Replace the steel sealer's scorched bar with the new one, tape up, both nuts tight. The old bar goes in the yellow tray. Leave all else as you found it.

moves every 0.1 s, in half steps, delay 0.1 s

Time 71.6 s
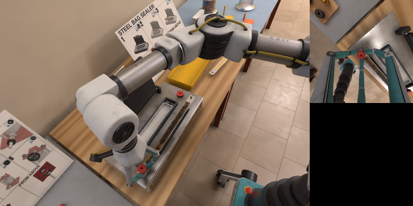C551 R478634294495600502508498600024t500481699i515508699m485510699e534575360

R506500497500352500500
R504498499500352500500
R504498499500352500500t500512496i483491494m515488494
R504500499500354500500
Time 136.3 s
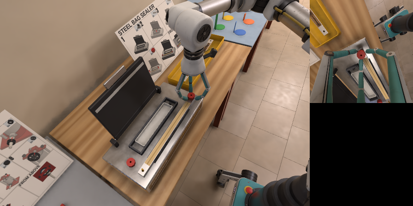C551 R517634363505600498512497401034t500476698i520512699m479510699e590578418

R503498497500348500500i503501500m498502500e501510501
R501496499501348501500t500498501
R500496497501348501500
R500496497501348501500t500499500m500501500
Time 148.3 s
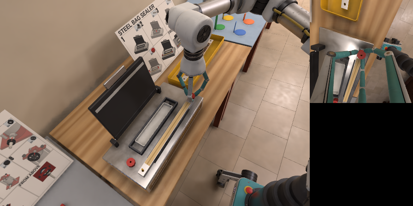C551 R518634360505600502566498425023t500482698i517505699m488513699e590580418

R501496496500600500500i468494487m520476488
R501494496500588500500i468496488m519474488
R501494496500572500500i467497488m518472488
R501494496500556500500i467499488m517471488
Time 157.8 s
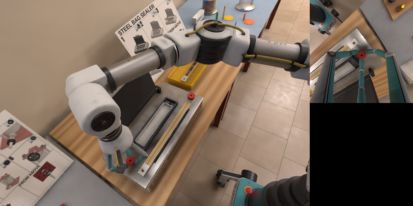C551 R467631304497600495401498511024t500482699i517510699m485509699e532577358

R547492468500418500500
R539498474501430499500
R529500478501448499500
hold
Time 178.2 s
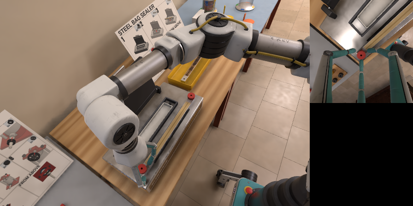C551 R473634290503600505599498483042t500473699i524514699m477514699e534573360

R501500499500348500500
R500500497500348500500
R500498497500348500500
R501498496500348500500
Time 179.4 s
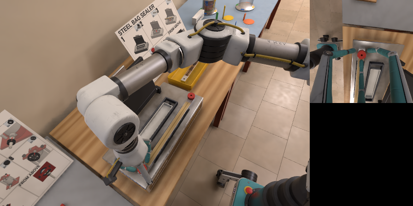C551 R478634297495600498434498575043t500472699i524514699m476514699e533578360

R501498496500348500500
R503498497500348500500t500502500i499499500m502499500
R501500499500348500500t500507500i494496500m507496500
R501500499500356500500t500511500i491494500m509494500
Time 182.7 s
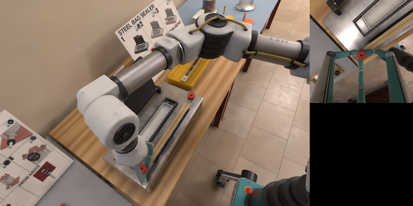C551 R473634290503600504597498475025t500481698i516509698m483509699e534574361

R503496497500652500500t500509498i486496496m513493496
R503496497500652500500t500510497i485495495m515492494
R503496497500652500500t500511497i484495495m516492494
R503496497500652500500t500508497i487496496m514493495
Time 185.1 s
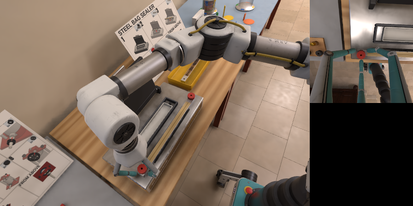C551 R477634290499600505580498560042t500473700i523514700m476514699e533576361

R500498497500348500500
R503498497500348500500
R503498497500348500500
R503500497500350500500
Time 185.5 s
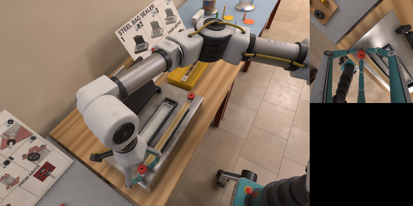C551 R478634293495600503510498599042t500473700i523514700m476514699e533577360

R501500499500350500500
R500500497499350501500
R500498497499348501500
R500496497500348500500
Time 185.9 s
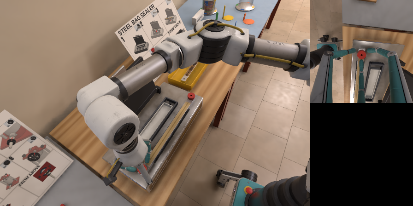C551 R478634297495600498435498576042t500473700i523514700m476514699e533578361

R500498497500348500500
R501498496500348500500t500506500i495497500m505497500
R503500497500348500500t500511500i491494500m509495500
R501498499500374500500t500504499i495497499m505497499
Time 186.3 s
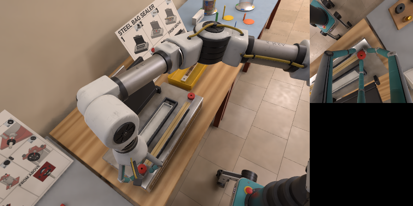C551 R474634298498600494400498503040t500474700i523513700m477513699e533579361

R501498499501418501500t500501500i499499500m501500500
Rt500503499i496498499m504499499
Rt500510498i489494497m511495497
R500498497500496500500t500514496i483490494m517491494
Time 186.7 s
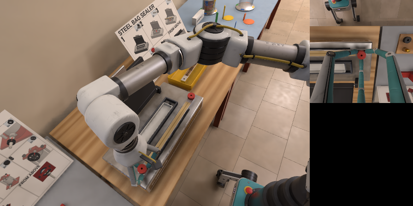C551 R472634298501600494413498451028t500480699i518510699m482510699e533580361

Rt500514495i482489493m518490493
Rt500513496m518491494
hold
R500498497500506500500t500515495i480488492m521490492
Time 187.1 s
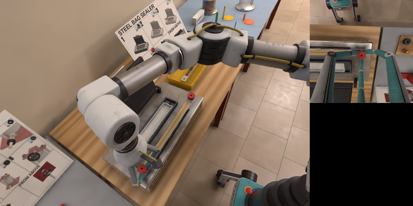C551 R472634298501600494414498449024t500483699i516509699m483509699e533580361

R501498496500542500500t500520493i474485489m527487489
R501498496500582500500t500521493i473484488m528486489
R501498496500616500500i472485488
R501498496500632500500i471486488m526485489
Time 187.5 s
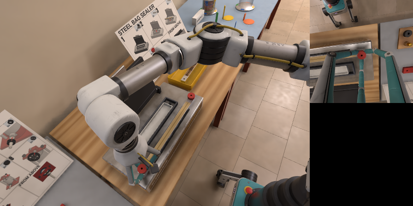C551 R473634298499600494404498472023t500483699i517508699m484510699e533580361

R501498496500638500500i471487488
R500498497500640500500m526484489
R500498497500640500500
R500498497500640500500
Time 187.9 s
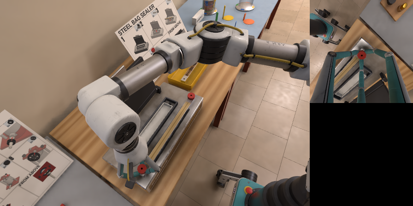C551 R476634298496600496410498544023t500484699i517508699m484509699e533579361

R501498499500640500500
R501498499500640500500
R500496500500640500500i470487488
R500496500501640499500e501488496
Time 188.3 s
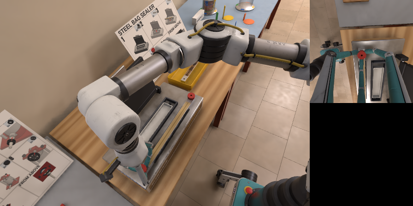C551 R478634295494600500465498593023t500483699i517508699m484509699e533578361

R500496500501640499500
R501496499501640499500
R503496500500640500500
R503496500500640500500
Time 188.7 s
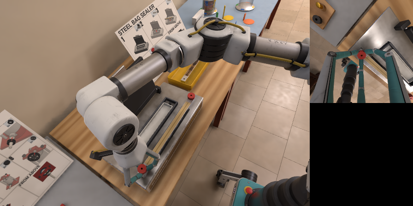C551 R478634292496600504538498592023t500483699i516509699m484509699e533576360

R503496500500640500500
R504496499500640500500
R504496499500640500500i470488488m527486489
R504496499500640500500
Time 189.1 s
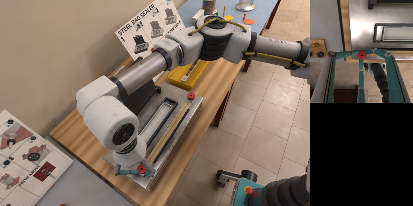C551 R476634290500600505591498541023t500483699i516509699m484509699e533575360

R504496499500638500500
R504496499500638500500
R504496499500634500500
R504496499501630499500i469490488m525484489
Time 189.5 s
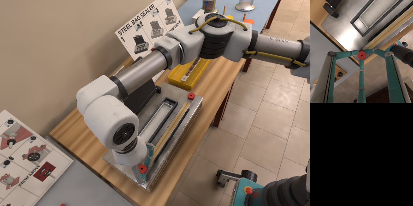C551 R472634290503600504595498468023t500484699i517508699m485510699e534574360

R506496497501622499500
R506496497500614500500i467493488m523481489
R506496497500602500500i466495488m522479489
R506496497500588500500i465497487m520477489
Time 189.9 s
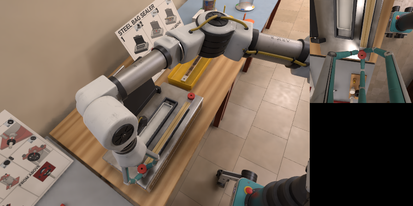C551 R470634292505600501556498417023t500484699i519505699m488513699e534572360

R506496497499572499500i464499487m519476489
R507496496499556499500t501520493i463500487m518475489
R504496496500538500500t501520493i463502487m517472489
Rt501519493i464504488m518470488
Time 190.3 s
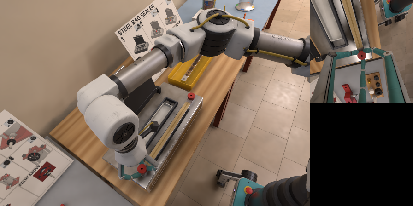C551 R470634294506600499521498402022t500484698i517502698m487515699e534572360

Rt501519493i465505488m518468488
Rt501519493m517466487
hold
Rt501519493m516465487
R499496493500492500500t501510497i484499495m511485495
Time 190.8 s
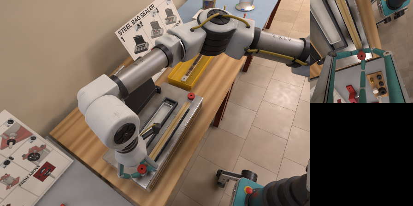C551 R470634294506600499515498401022t500485698i516502698m487515699e534571360

R500496494500478500500t500501500i500500501m501500500
R500496494500470500500t500499500i501501500m499501500
R500496494499472499500t500499500m498500500
R500488494499480499500t500499499i500502499m497500500
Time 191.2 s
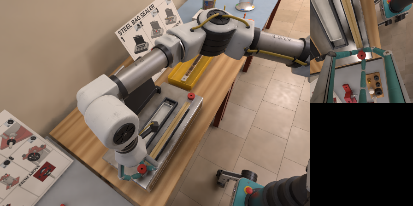C551 R470634293506600500525498403027t500482699i519502699m486517699e534571360

R500472494t500499499i501502499m497501500
R507450496500484508500t500496500i504505500m495502500
R517428497497468523500t500489500i509511500m490502500
R537410501498442535500t500483501i512513501m486503500
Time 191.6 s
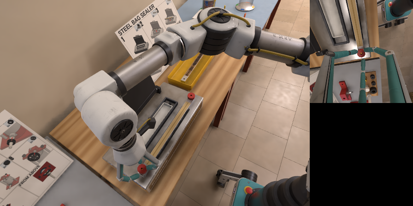C551 R470630292504600499534498406034t500478698i522506698m482518699e534570360

R562396504501418541500t500482501i514513501m483504501
R583396506508402540500t500483501i514511501m483506501
R596402504514394537500t500483500i514510500m484507500
R596414504519392534500t500483500i515509500m484508499e564458575
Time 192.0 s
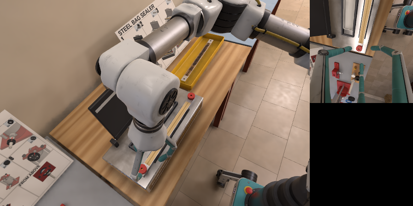C551 R480614292483599497569510428077t500455700i539522700m461523700e542562372

R588430504525392532500t500483500i515509500m484509500
R572444503526404527500t500483500i515509500m484509500
R555460502524424519500t500483500i515509500m485509500
R535474499517450512500t500483500i515509500m485508500
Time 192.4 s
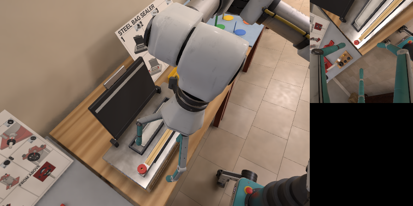C551 R496603292468595496593530478123t500432700i558533700m441534700e551556382

R520486497t500484500i515509500m485508500
R509492497t500484500i515508500m485508500
Rt500486499i513507499m488507499
Rt500491500
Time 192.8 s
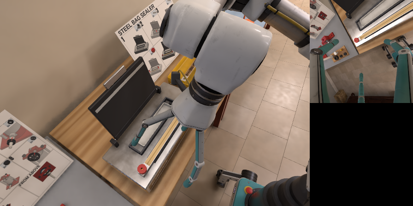C551 R500601292465594495594535495169t500410700i578545700m421546700e553554384

hold
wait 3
R500500494
hold
hold
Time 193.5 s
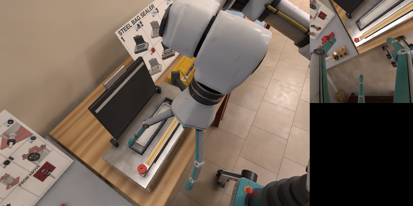C551 R500601292465594495594534495175t500403700i583548699m416548699e553554384

R500498497
hold
hold
hold
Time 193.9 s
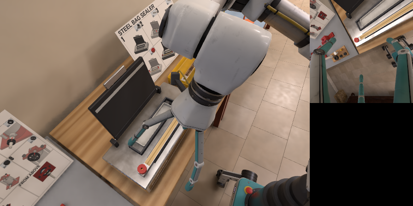C551 R500601291465594496594534495175t500403700i583548699m416548699e553554384

hold
hold
hold
hold
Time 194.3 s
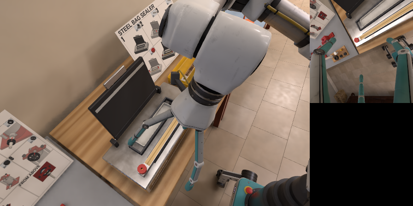C551 R500601292465594495594534495175t500403700i583548699m416548699e553554384

done
